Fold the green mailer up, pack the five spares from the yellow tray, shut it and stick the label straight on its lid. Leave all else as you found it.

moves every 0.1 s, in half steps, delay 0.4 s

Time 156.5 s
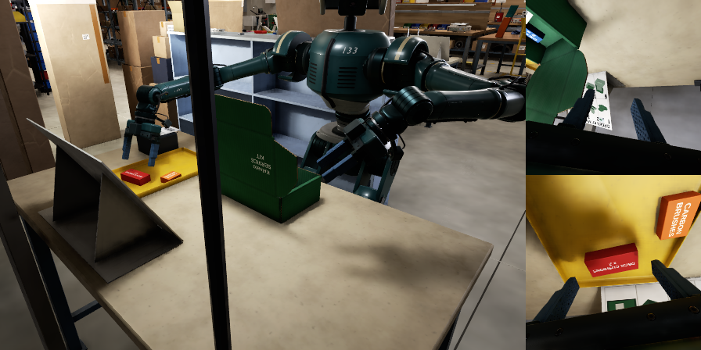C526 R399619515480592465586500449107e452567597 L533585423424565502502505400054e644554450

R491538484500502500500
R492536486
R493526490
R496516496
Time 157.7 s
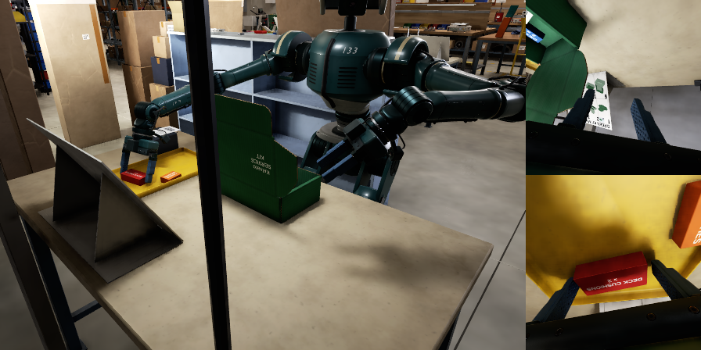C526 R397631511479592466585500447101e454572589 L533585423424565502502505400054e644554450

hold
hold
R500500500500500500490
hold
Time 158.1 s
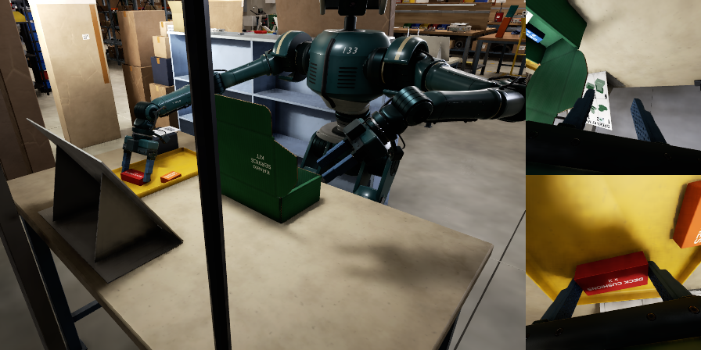C526 R397631511479592466585500447090e454572589 L533585423424565502502505400054e644554450

hold
hold
R500488500
R503472500
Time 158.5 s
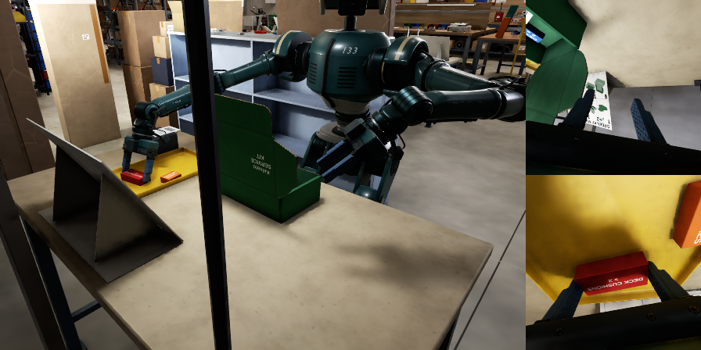C526 R397631511479592466585500447089e454572589 L533585423424565502502505400054e644554450

R506442503
R512416507
R531404515500504500500e487458545
R553410522
R578434531500504500500
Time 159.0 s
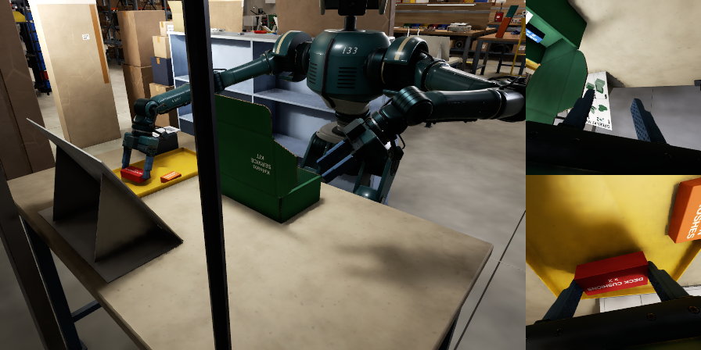C526 R397625511479592466585500447089e453569591 L533585423424565502502505400054e644554450

R601460537499506499500
R612482540500506497500
R616494539501504499500
R621500535501504499500
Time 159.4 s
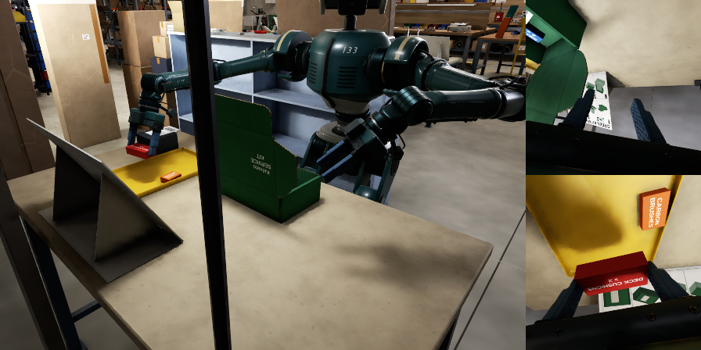C526 R411606517477591466583501444089e451562603 L533585423424565502502505400054e644553450

R621502527500506497500
R619502507
R618502485501504499500
R612500455501506499500
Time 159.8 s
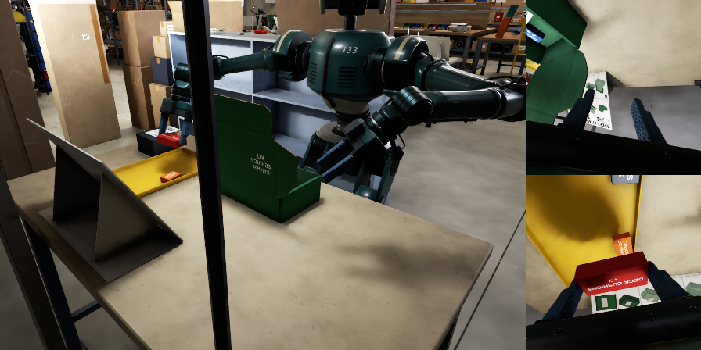C526 R437604525476591467581500441089e453561617 L533585423424565502502505400054e644553450

R600498434500506500500e489522395
R593498418500504500500e496518375
R589498411499504499500
R585498409499506499500
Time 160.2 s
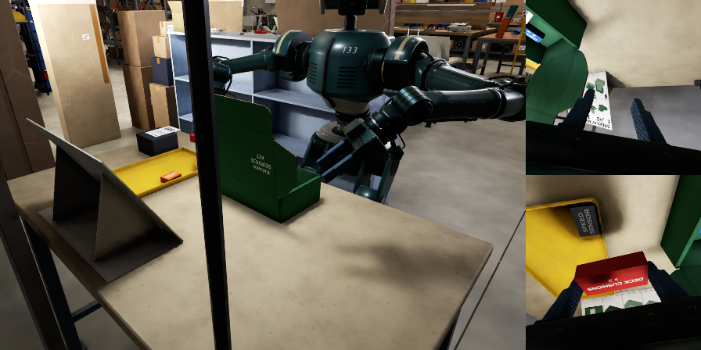C526 R459604522475591468579500438089e452564611 L533585423424565502502505400054e644553450

R585498409
R586498411500504500500
R585500412500506500500
R582508412499506499500
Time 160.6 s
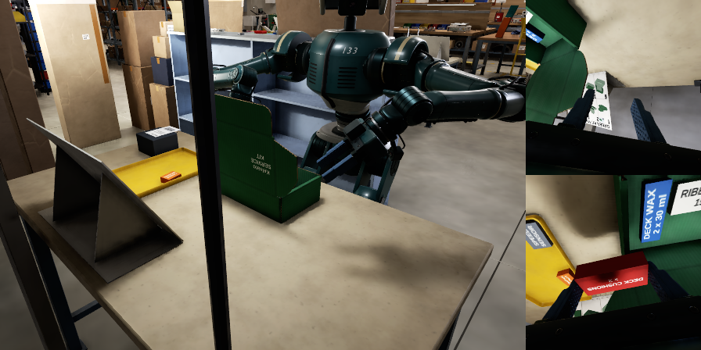C526 R478604503474592469576500435089e454568582 L533585423424566502502505400054e644554450

R578520416499504499500
R559548431
R537574452497502500500
R516586474
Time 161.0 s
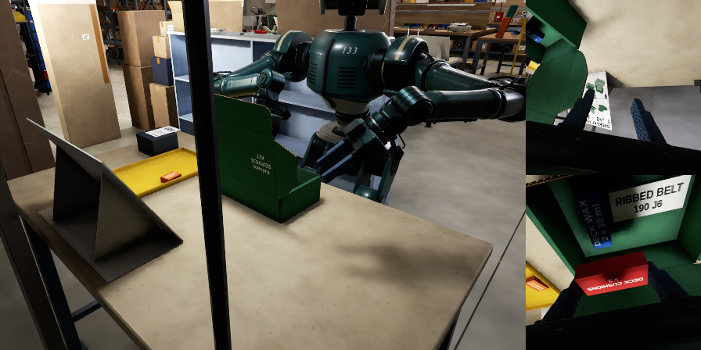C526 R497604483473592471573500432089e466569556 L533585423424565502502505400054e644554450

R503580489
R496562496
R496544498
R496532501
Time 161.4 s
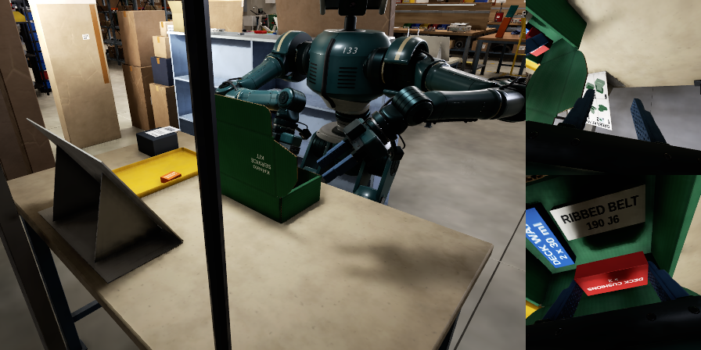C526 R506618472472591471572500430089e476575547 L533585423424565502502505400054e644554450

R497524500
R500516500
R500510500501500501514
R500506500
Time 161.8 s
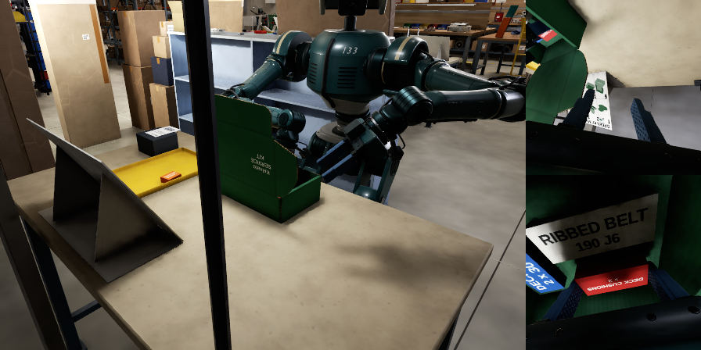C526 R506629471472591470572499431089e477580549 L533585423424565502502505400054e644554450

R500502500500500500504
hold
hold
hold
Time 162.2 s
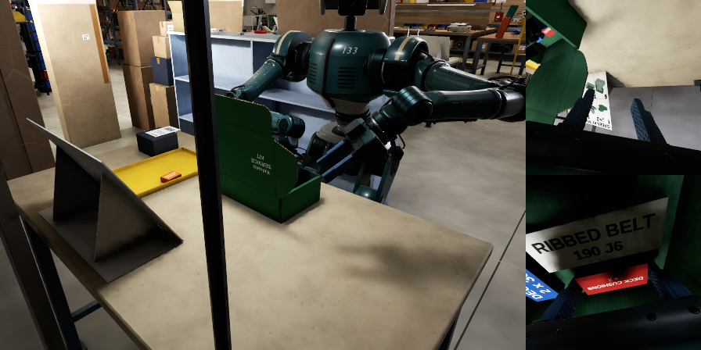C526 R506632471471591471572500431102e478580549 L533585423424565502502505400054e644554450

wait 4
R503482503
R507458507
R511426514501496499500
R509402522503490497500
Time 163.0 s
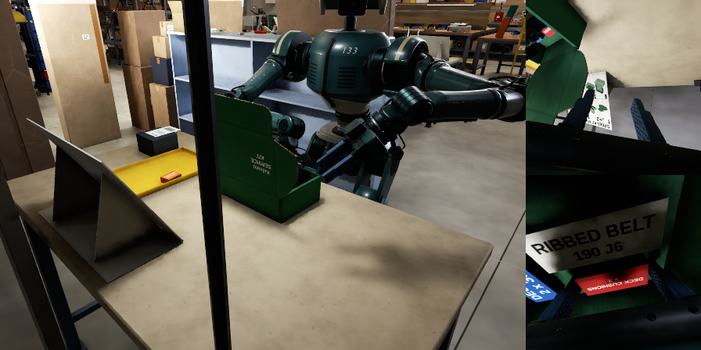C526 R506632471472591471572500431097e478581549 L533585423424565502502505400054e644554450

R496400537504478496500
R476414553507466496500
R450442572510454496500
R428470584511448495495
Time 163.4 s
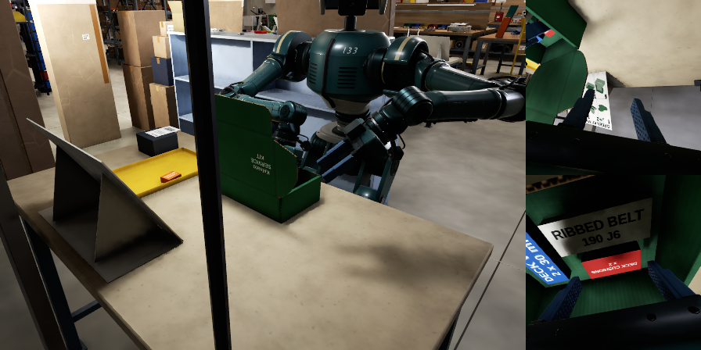C526 R507617474474592470574500433097e474575548 L533585423424565502502505400054e644554450

R415488591513446496500
R412496593513446496500
R412500593514446498500
R411500595516446499495
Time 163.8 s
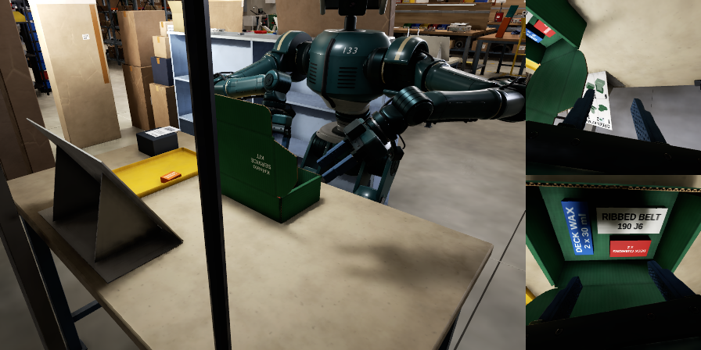C526 R498603489487594470592500460093e461568564 L533585423424565502502505400054e644554450

R409502593514444500500
R408500589514444500500
R403502578514446503500
R395502557514446506495
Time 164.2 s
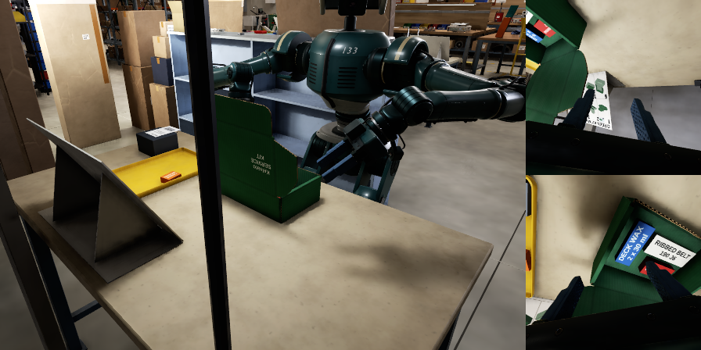C526 R476603512501598478600500505087e452564591 L533585423424565502502505400054e644554450

R390504521512444507500
R389506484512444507500
R393514453511446509500
R406528435510448510492
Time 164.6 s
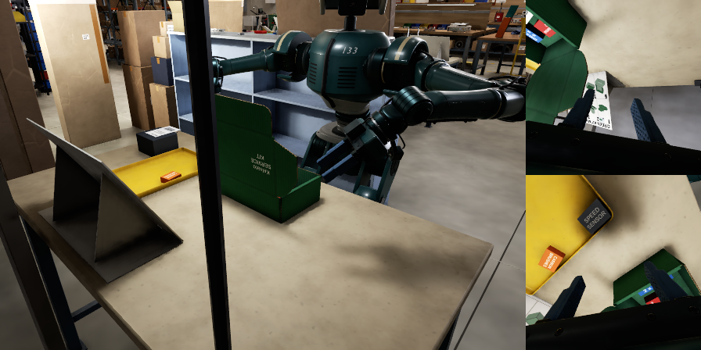C526 R456603526505599488591500540082e451560607 L533585423424565502502505400054e644554450

R427552437507456510500
R452570449505468509500
R474566467503482506500
R492548483501492504500
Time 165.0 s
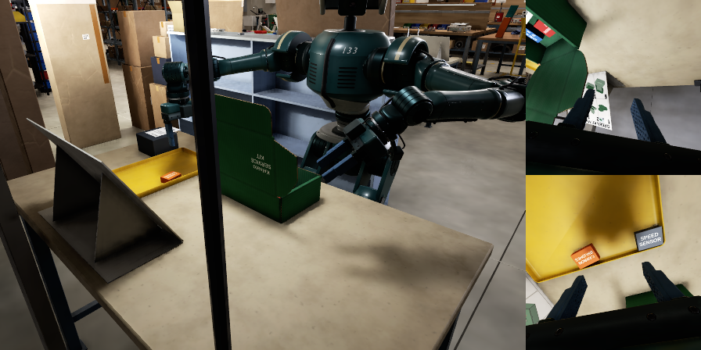C526 R433606518504600497568499574074e451559592 L533585423424565502502505400054e644554450

R499526493
R500510497
hold
R501500499
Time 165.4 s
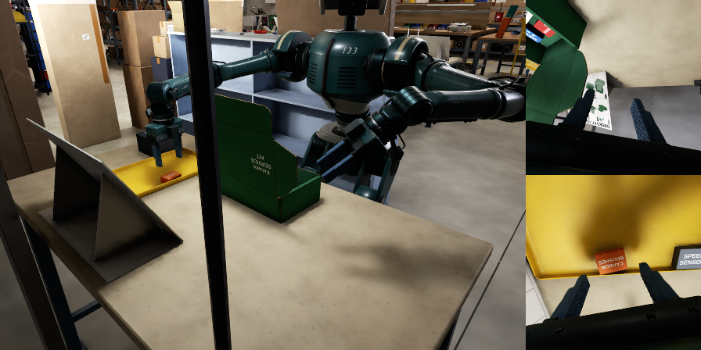C526 R426620511501600501555499584074e453563581 L533585423424565502502505400054e644554450

hold
R500508500
R500520500
R500536500500502500500
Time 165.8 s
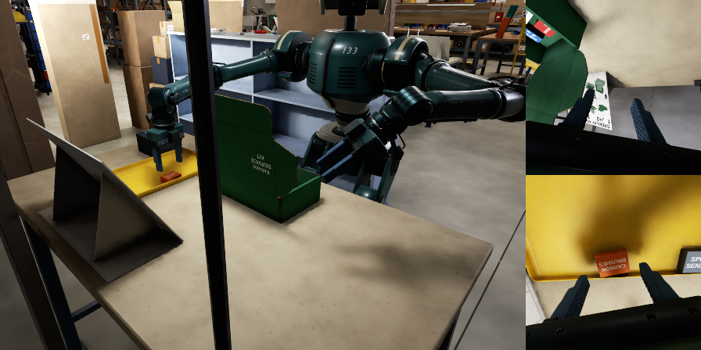C526 R426620511500600500555500583074e453564581 L533585423424565502502505400054e644554450

R500544500
R500542500
R500532500
R500518500
hold
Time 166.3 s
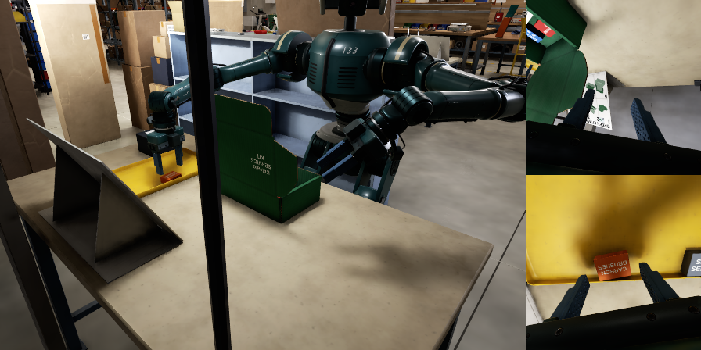C526 R426626511500600500556500583074e454566580 L533585423424565502502505400054e644554450

hold
R500500500500500500484
hold
hold
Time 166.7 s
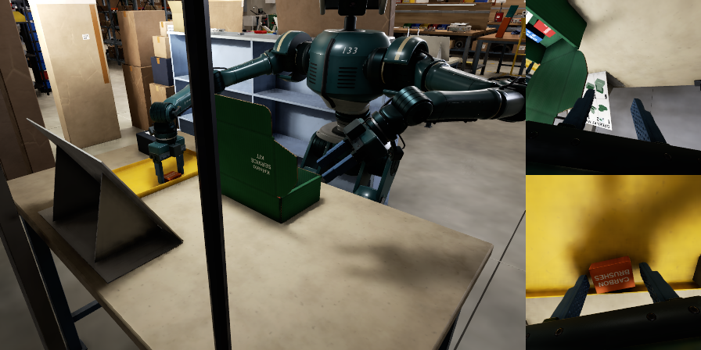C526 R426632511500600500556500583074e455568580 L533585423424565502502505400054e644554450

hold
R500500500500500500485
hold
hold
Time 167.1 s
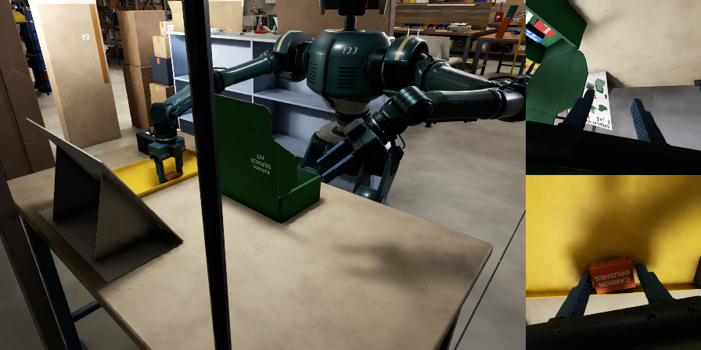C526 R426632511500600500556500583058e455568580 L533585423424565502502505400054e644554450

hold
hold
hold
R500490500
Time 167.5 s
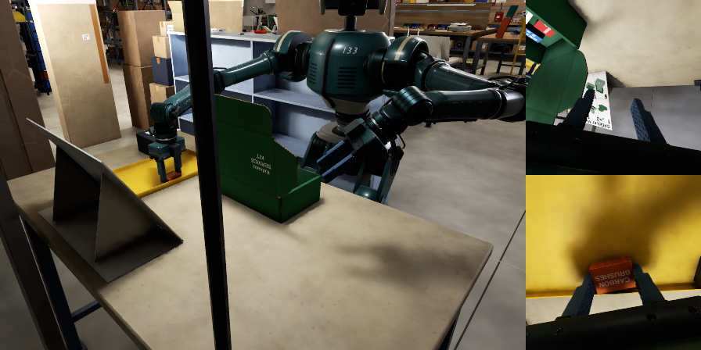C526 R426632511500600500556500583054e455568580 L533585423424565502502505400054e644554450

R500474500
R501442501500494500500
R507414507500488500500
R522402521500478500500 L500500500
R540408539500468500500
R563434561501462499500
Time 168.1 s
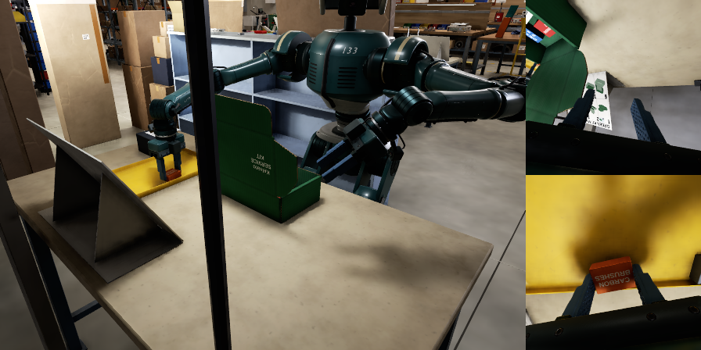C526 R427623511500600500553500585054e454566581 L533585423424565502502505400054e644554450

R583460573501460499500
R595482570501460499500
R606494554501458499500
R610500515501458499500
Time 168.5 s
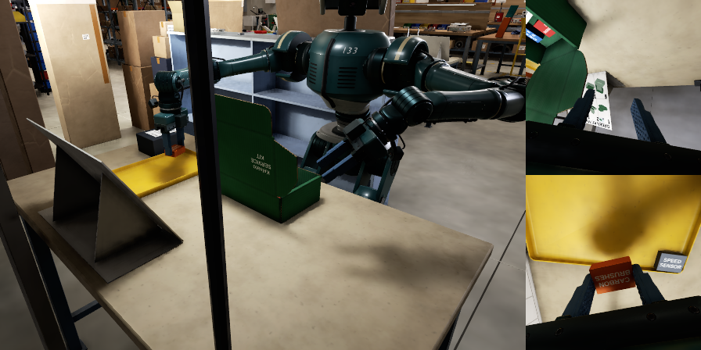C526 R435607519499600500535501594054e451559592 L533585423424565502502505400054e644554450

R610500477501458499500
R604502441501458499500e500504424
R593500418501460499500
R588500407501460499500
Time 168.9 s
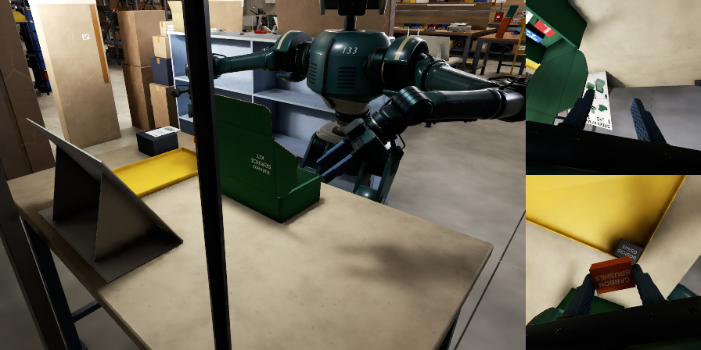C526 R460604529499600500500500600054e451558604 L533585423424565502502505400054e644554450

R585500404499458499500
R585498404499458499500
R584498405499460499500
R585500404497460500500
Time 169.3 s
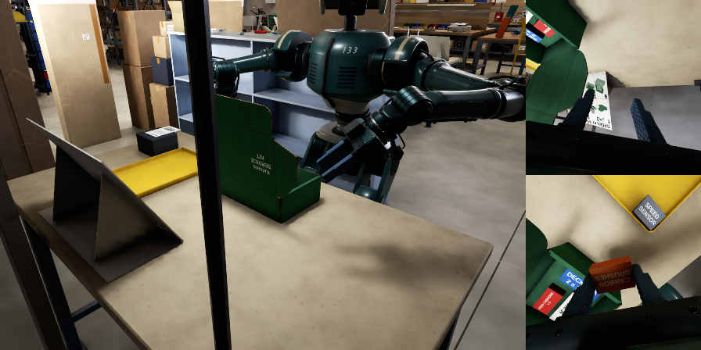C526 R480604511500600501469499595054e452560583 L533585423424565502502505400054e644553450

R579508406499460501500
R568524412499466501500
R553544422499474499500
R529562443499484499500
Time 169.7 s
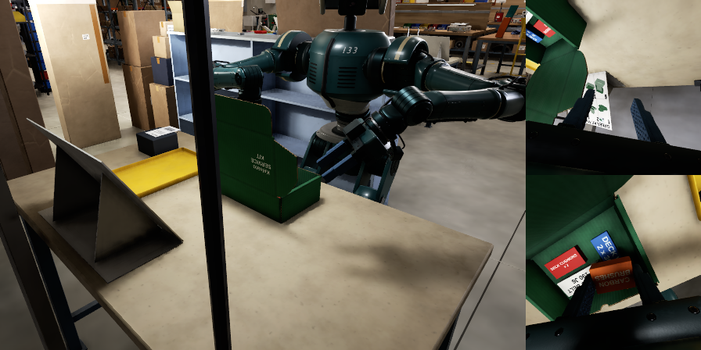C526 R499604490500600500441500581054e462559558 L533585423424566502502505400054e644553450

R505570465497492500500
R492560480
R490546490
R492534494
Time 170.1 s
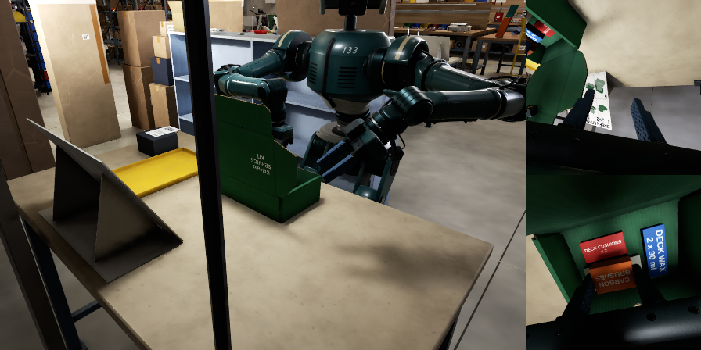C526 R509613476500600501429499570054e475561543 L533585423424565502502505400054e644553450

R493526496
R494516497
R499510499500500500515
hold
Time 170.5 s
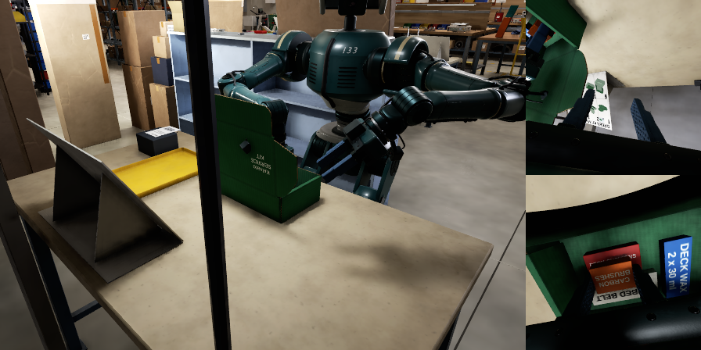C526 R507623473500600500428500569054e478566542 L533585423424565502502505400054e644553450

R500502500500500500507
hold
hold
hold
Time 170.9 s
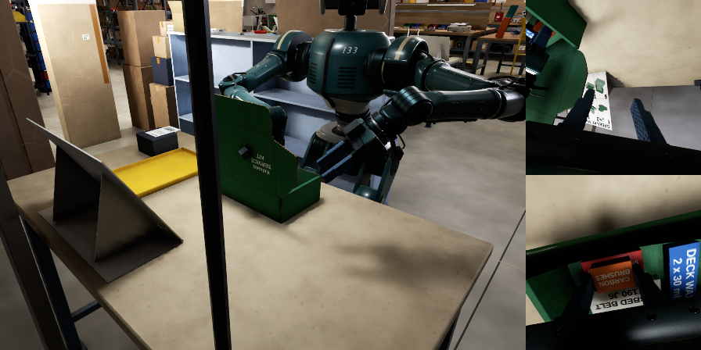C526 R507626472500600500428500569064e478567542 L533585423424565502502505400054e644553450

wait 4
R503484503
R505462506500502500500
R507434516500506500500
R502416528500512500496
